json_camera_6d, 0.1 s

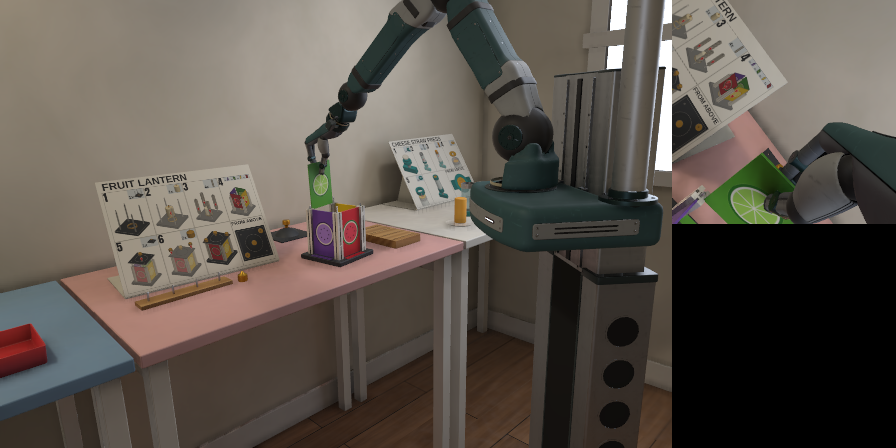R -48 -154 1423, 3 94 34, -78 -19 60, 0, tips 15 38 125, 21 53 126, 4 52 125. Base. Camera 437, -4 -97 -24
{"arm": {"position": [-0.048, -0.154, 1.423], "rotation": [-0.625, 0.285, -0.726, -0.780, -0.191, 0.596], "gripper": 0.000, "thumb": [0.015, 0.038, 0.125], "index": [0.021, 0.053, 0.126], "middle": [0.004, 0.052, 0.125]}, "base": [0.000, 0.000, 0.000]}

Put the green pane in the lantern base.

{"arm": {"position": [-0.048, -0.148, 1.422], "rotation": [-0.625, 0.285, -0.727, -0.780, -0.190, 0.596], "gripper": 0.000, "thumb": [0.016, 0.045, 0.123], "index": [0.021, 0.048, 0.124], "middle": [0.004, 0.049, 0.124]}, "base": [0.000, 0.000, 0.000]}
